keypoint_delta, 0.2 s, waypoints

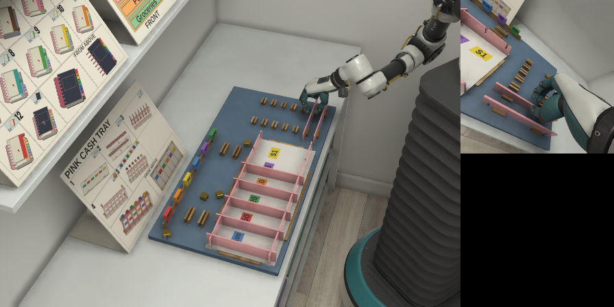R 245 1183 1410, -9 99 4, -94 -10 34, 13, tips 15 33 124, 24 61 125, 6 60 125, -10 41 66, -21 39 59. Base. Camera 1261, -2 70 71, 100 2 0

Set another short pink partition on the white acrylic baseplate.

R499512500495500502504501499t499501500i500500500m500499500r500500500l500500500 B500500500
